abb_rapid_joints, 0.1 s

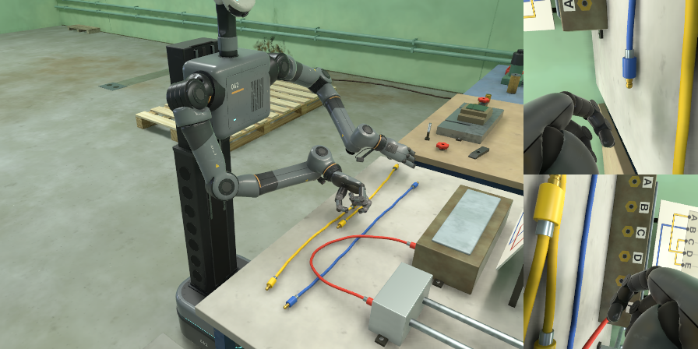R joints 20 5 -59 85 -47 -80 22, 544 2 61, 46 -69 -56, 86 50 9, 17, tips 17 23 107, 26 69 109, 6 44 75, -13 40 67. L joints 7 71 -46 104 -20 -57 47, 552 459 54, 25 78 -58, -96 26 -7, 16, tips 18 -24 108, 26 -69 109, 6 -44 75, -13 -40 67. Torso joints 691. Base. Camera 974 -1032 795, -54 70 -48, 80 60 -2
T_ROB_R: MoveAbsJ [19.7,4.8,-58.8,85.3,-47.1,-79.9,21.5], vmax, fine, tool0;
T_ROB_R: g_MoveTo 16.7;
T_ROB_R: Set_thumb [17.5,23.3,107.5];
T_ROB_R: Set_index [26.0,69.2,108.9];
T_ROB_R: Set_middle [5.6,43.8,75.1];
T_ROB_R: Set_ring [-13.1,40.3,67.0];
T_ROB_L: MoveAbsJ [7.3,70.9,-45.9,103.6,-19.9,-56.6,47.1], vmax, fine, tool0;
T_ROB_L: g_MoveTo 16.3;
T_ROB_L: Set_thumb [17.6,-23.6,107.8];
T_ROB_L: Set_index [26.0,-69.0,108.9];
T_ROB_L: Set_middle [5.6,-43.8,75.1];
T_ROB_L: Set_ring [-13.1,-40.4,66.9];
Set_torso [690.5];
Set_base [0.0,0.0,0.0];

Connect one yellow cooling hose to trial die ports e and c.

T_ROB_R: MoveAbsJ [18.8,2.7,-59.1,83.8,-49.2,-84.1,23.6], vmax, fine, tool0;
T_ROB_R: g_MoveTo 16.9;
T_ROB_R: Set_thumb [17.6,23.1,107.6];
T_ROB_R: Set_index [25.6,69.4,108.9];
T_ROB_R: Set_middle [5.6,43.8,75.2];
T_ROB_R: Set_ring [-13.1,40.3,67.1];
T_ROB_L: MoveAbsJ [5.0,71.3,-45.0,105.8,-20.1,-61.0,48.2], vmax, fine, tool0;
T_ROB_L: g_MoveTo 16.6;
T_ROB_L: Set_thumb [17.6,-23.4,107.9];
T_ROB_L: Set_index [26.6,-69.4,109.3];
T_ROB_L: Set_middle [5.6,-43.8,75.2];
T_ROB_L: Set_ring [-13.1,-40.4,67.3];
